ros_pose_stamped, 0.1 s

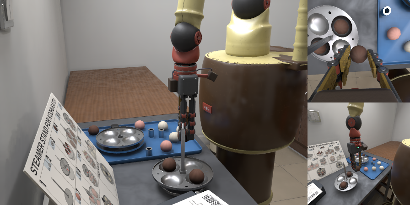R 394 176 126, 0 -1 -100, -21 -98 1, 38. Camera 799 912 490, -37 -88 -31, -92 39 -2
pose: {position: {x: 0.3943, y: 0.1758, z: 0.1255}, orientation: {x: 0.994, y: -0.105, z: 0.002, w: 0.005}}
gripper: {position: 0.0385}

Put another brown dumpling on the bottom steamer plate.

pose: {position: {x: 0.3950, y: 0.2199, z: 0.0983}, orientation: {x: 0.996, y: -0.092, z: 0.000, w: 0.002}}
gripper: {position: 0.0338}
